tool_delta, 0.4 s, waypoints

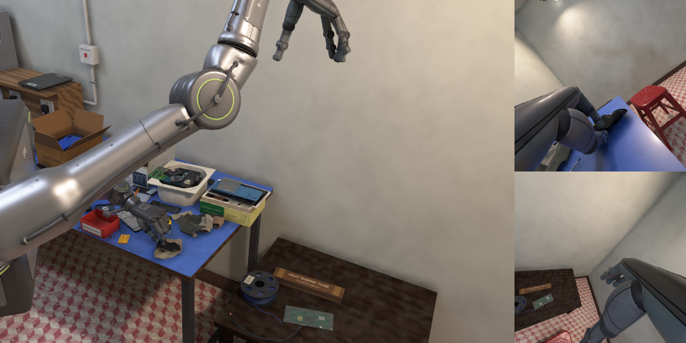R 126 236 982, 0 100 0, 95 0 32, 114, tips 18 -13 147, 25 124 148, 5 125 149, -15 125 145, -33 123 122. L -285 1028 1297, 44 87 -24, -76 50 42, 0, tips 18 -47 147, 20 -67 148, 8 -52 81, -11 -48 72, -25 -48 65. Camera 1054, 3 48 88, 100 -7 0

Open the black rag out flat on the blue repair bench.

R500500500500500500500 L498494503494495491502t500507501i499495501m500500503r500501503l500500501
